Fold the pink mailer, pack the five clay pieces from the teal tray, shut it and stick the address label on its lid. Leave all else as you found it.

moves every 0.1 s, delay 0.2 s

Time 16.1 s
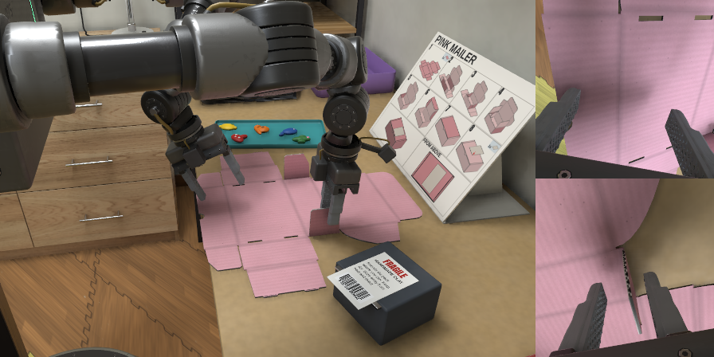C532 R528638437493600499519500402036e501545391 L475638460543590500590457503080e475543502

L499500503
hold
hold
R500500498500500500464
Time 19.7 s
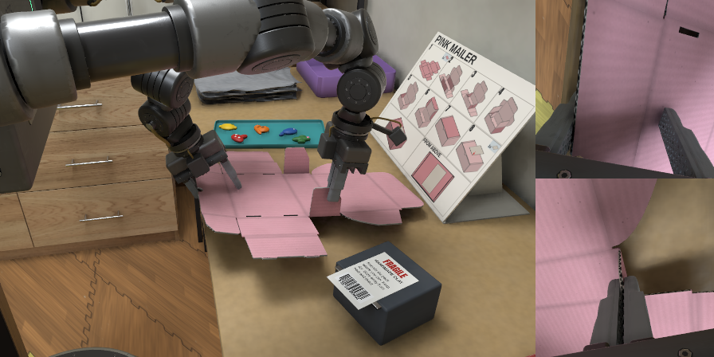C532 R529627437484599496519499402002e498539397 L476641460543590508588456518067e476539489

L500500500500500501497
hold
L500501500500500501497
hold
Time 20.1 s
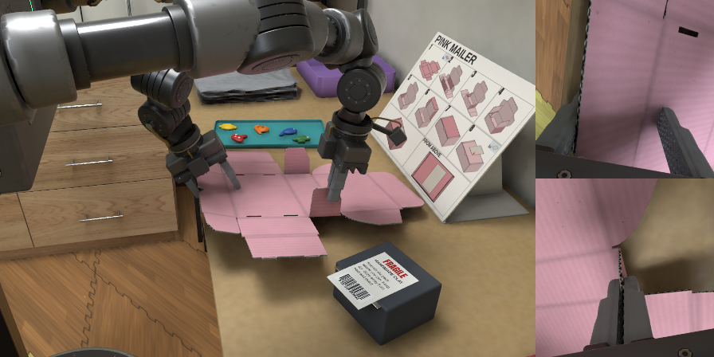C532 R529627437484599496519499402002e498539397 L476641460543590508588456518063e476539490

L500500500500500501497
hold
L500500499500500500497
hold
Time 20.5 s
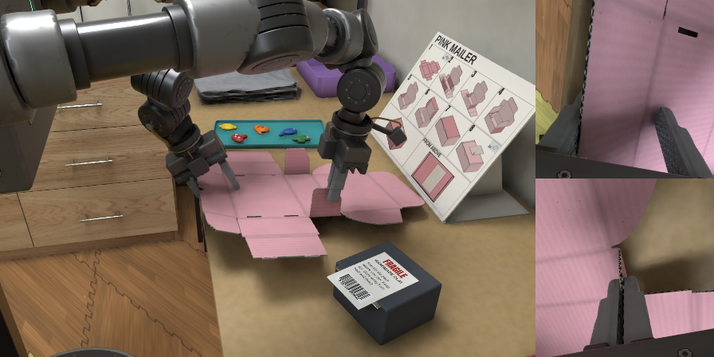C532 R529627437484599496519499402002e498539397 L476641460543590508588456518060e476539490

L500501499500500501497
hold
L501501500500501501497
hold
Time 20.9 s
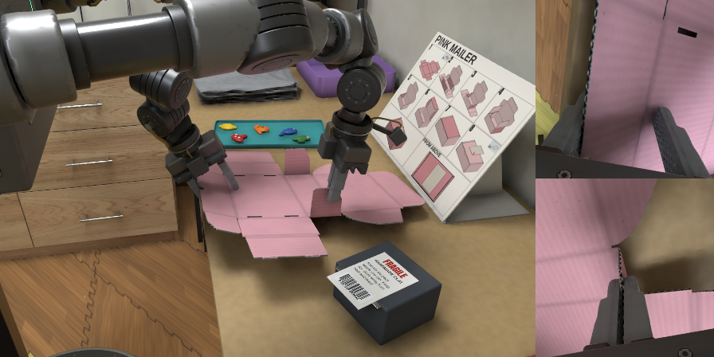C532 R529627437484599496519499402002e498539397 L476640460544589509588455518057e476539489

L500501500500500501497
hold
L500500500500500501497
hold
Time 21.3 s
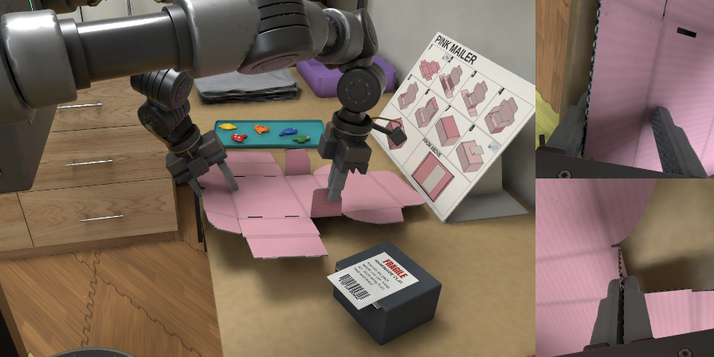C532 R529627437484599496519499402002e498539397 L476641460544590508588455518053e476539489

L501500500500500501497
hold
L501501499500500501497
hold
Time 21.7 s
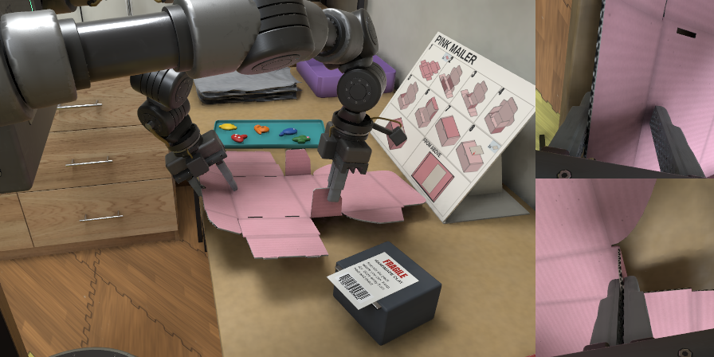C532 R529627437484599496519499402002e498539397 L476640460544590508588456518050e476539489

L500500499500500501497
L500500500
L501500500500500500497
hold
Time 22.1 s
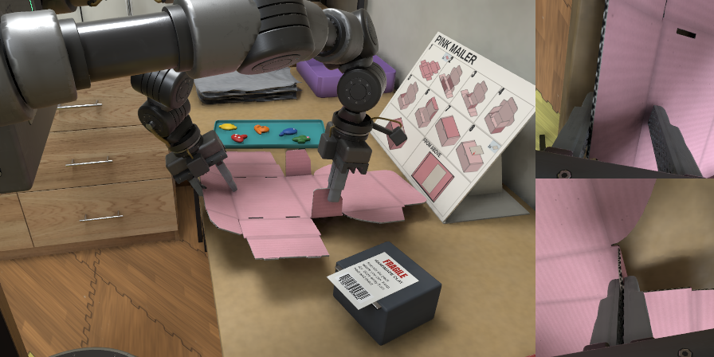C532 R529627436484599496519499402002e498538397 L476641460543590508588456518047e476539490

L501501499500500501497
hold
L501500500500500501497
hold
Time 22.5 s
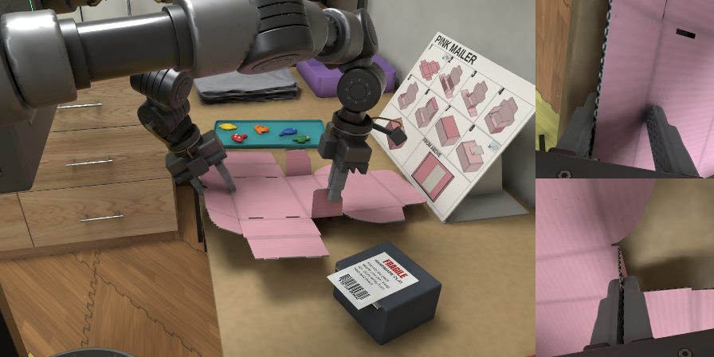C532 R529627436484599496519499402002e498538397 L476641460543590508588456518043e476539490

L501500500500500500497
hold
L501500499501500500497
hold
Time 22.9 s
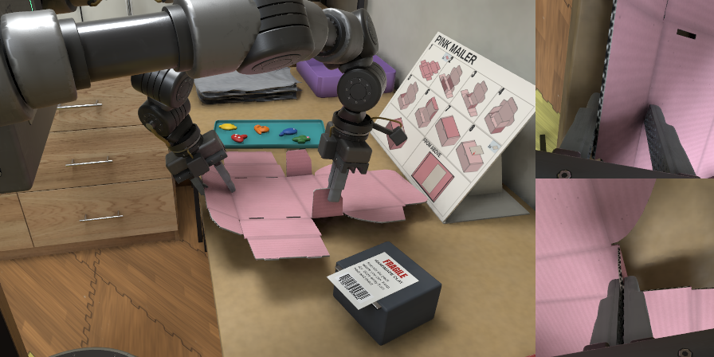C532 R529627436484599496519499402002e498538397 L476641460543590508588456518040e476539490

L501500499500500501497
L503501500
R497504501501499500500 L505501500500500501497
R497510501502499498500 L506500500
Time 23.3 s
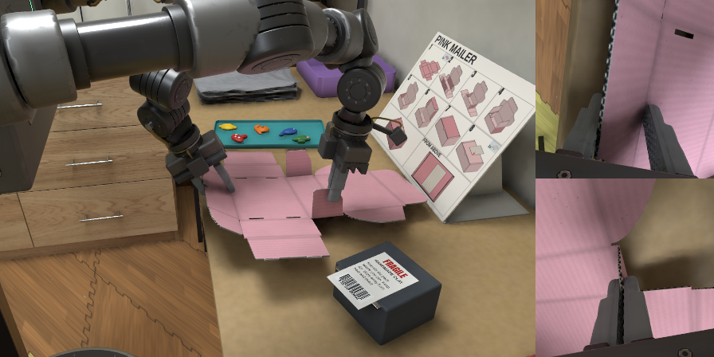C532 R529627436484599496519499402002e498538397 L476640460544590509588455518037e476539489

R498515500502499497500 L504500500500501500497
R499516500502500497500
R499517500501500497500 L501500500499500500497
R500517500501499495500
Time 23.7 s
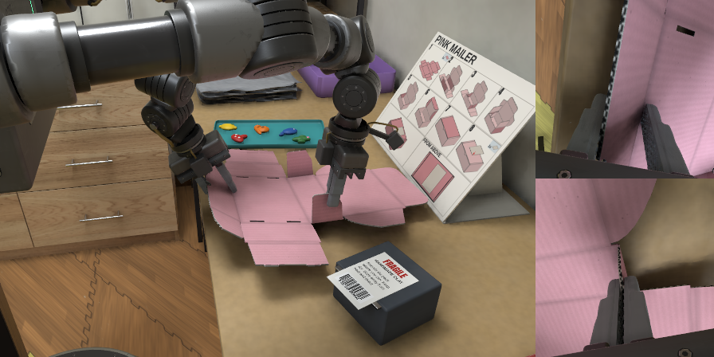C532 R529631436487599497519499402002e500540394 L478641460543590509588456518033e476539491

R501513499501499495500 L500500500500500501497
R501506499501499497506
R501502499 L499500499500501501497
hold
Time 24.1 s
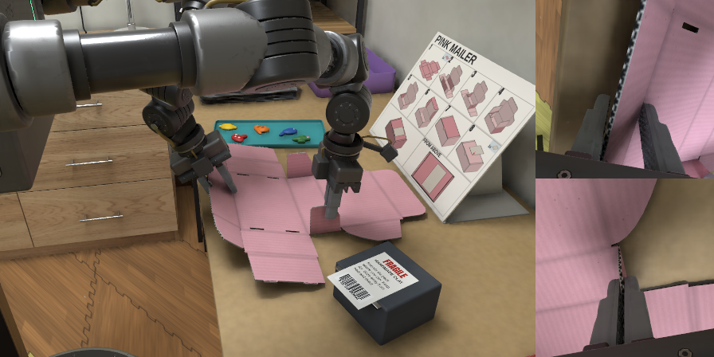C532 R528637436492600498519500402003e501544391 L478641460543590509588456518029e476539491

L499500500499500500497
hold
L499500500500500501497
hold
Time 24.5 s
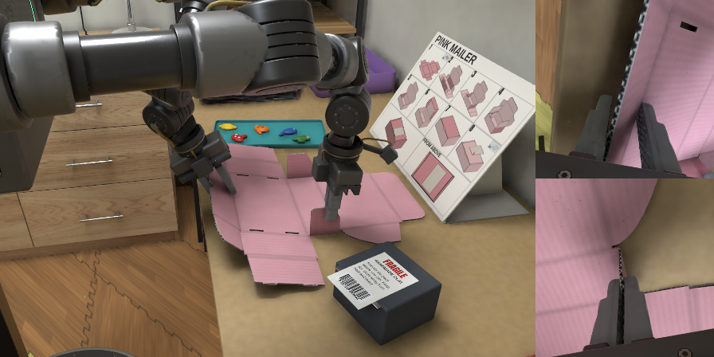C532 R529638436492600499519500402002e501544391 L478641460544590508588455517025e476539491

L500500501500500501497
hold
L500500501500499501497
L499500500
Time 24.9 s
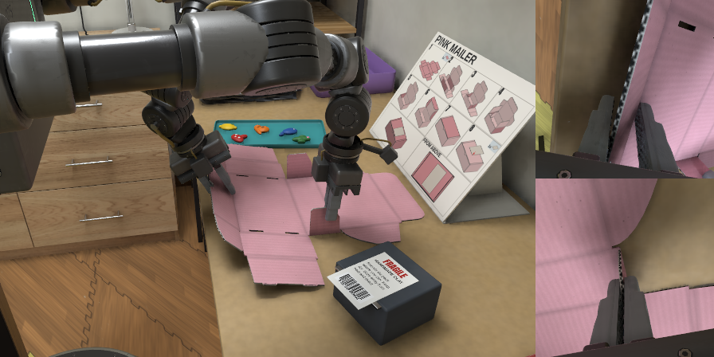C532 R528638436492600499519501402002e501544391 L478641460544590509588455517022e476539491

L499500500499500501497
hold
L499500500500500501497
R500500499500499499540 L499500500500499501494
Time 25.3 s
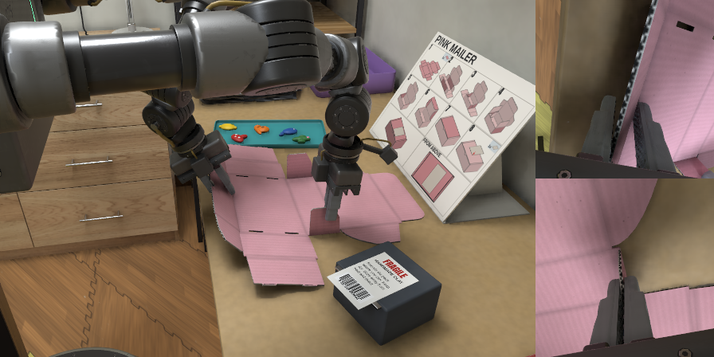C532 R528638436492600499519501402002e501544391 L478641460544590509588456517019e476539491

R501500499500499499540
R501500499499500499540 L499500500500500501495
R501500500499500499540 L499500501500500501500
R500500501500499499540 L500500500500500501497
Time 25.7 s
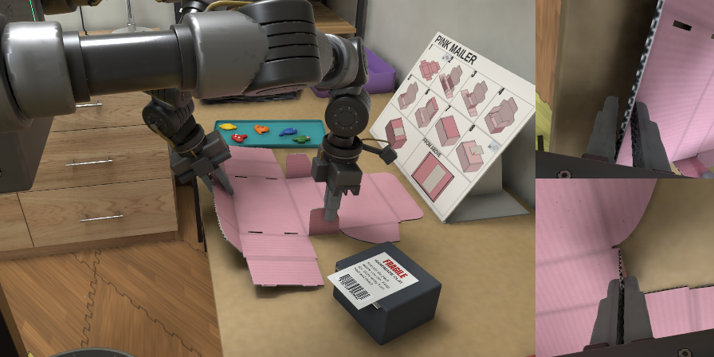C532 R528638436492600499519501402007e501544391 L478641460544590509588455518014e476539491

R500500500500499499527 L500500500
L500500499499500501497
hold
L499501500
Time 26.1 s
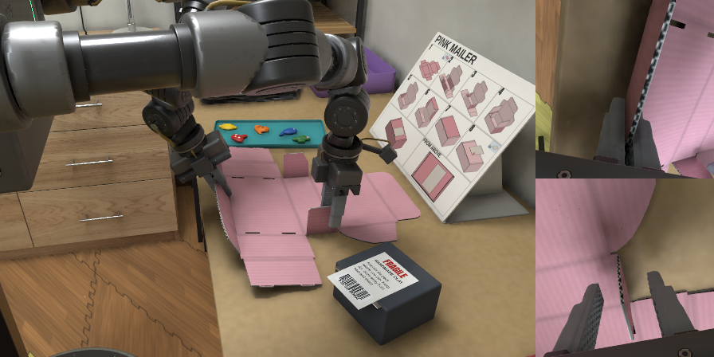C532 R529638436493600499520500402042e501544391 L478641460544590509588456517003e476539491

L499501500500499501504
R499500500
R488502498500500499500 L500502500499499505500
R472504495501500497500 L501504501497500510500
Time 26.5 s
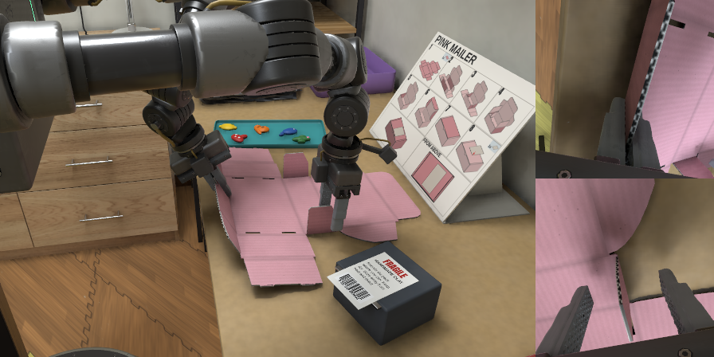C532 R529638436493600498520500402062e501544391 L478641460543590509588456517003e476539491

R461505493501500496500 L501506501497500514500
R459505493501500496500 L501506500496500515500
R469510495501500497500 L501506500496500515500
R483516497 L502506500496500515500
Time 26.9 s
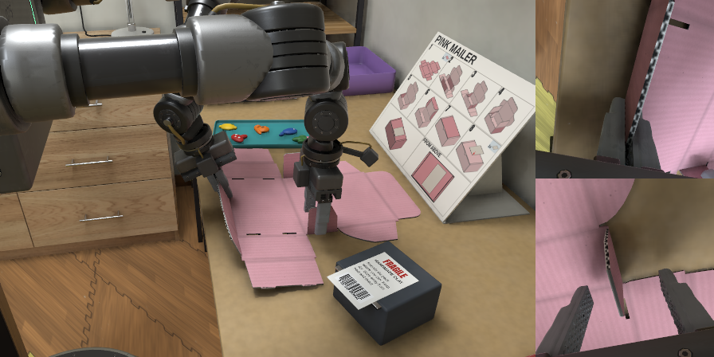C532 R519639434497600499520500402062e503544383 L478642460533594507592466518003e475539499

R494520499 L502506500496499515500e497502515
R499520500 L502505500496499514500
R500514500500500500500 L501504500497500510500
L500502500498500505500
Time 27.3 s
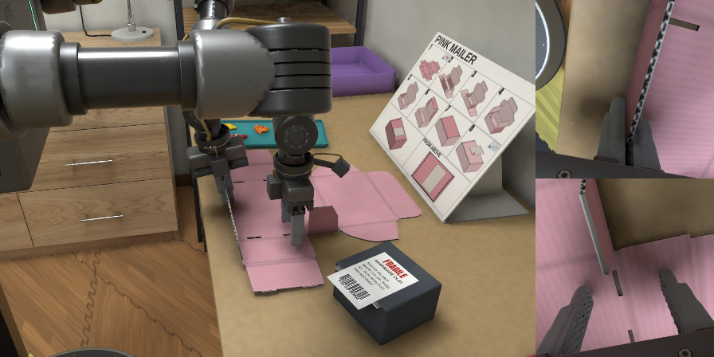C532 R510645433500600500520500402062e504548380 L479644460513599503597487519003e474540508

hold
hold
L500499500499500501540
L500499500499500501540
L500499500499500501540
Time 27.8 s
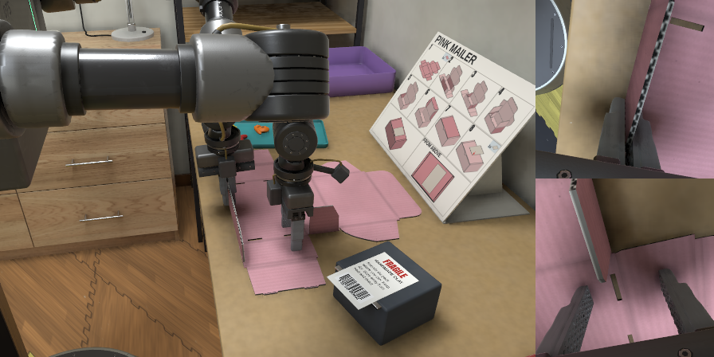C532 R511647433500600500520500402062e504549380 L479646460504600501598496520003e473541510

L500499500499500501540
L501499500500500500540
L501500500500500500530
hold
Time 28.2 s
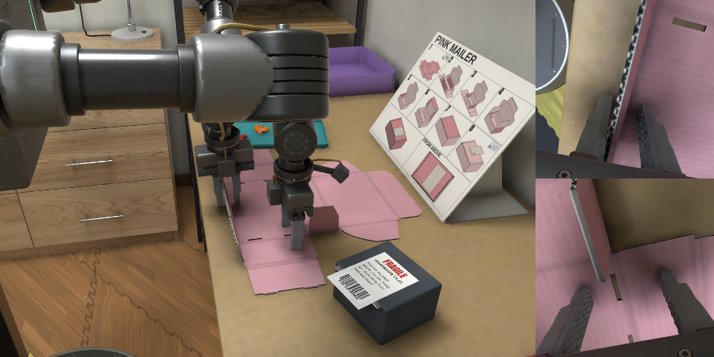C532 R511647433500600500520500402062e504549380 L479645460504600500598496520032e473541510

hold
hold
hold
L501498501
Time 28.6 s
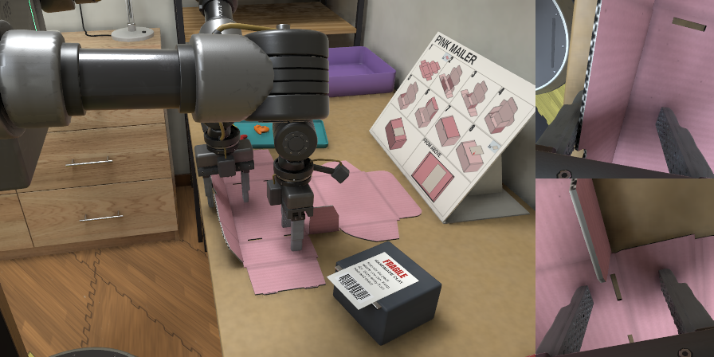C532 R511647433500600500520500402062e504549380 L479645460504600501598496520062e473541510

L501492503500500499500
L500486504501500498500
L500483504501500498500
L502483503501500497500
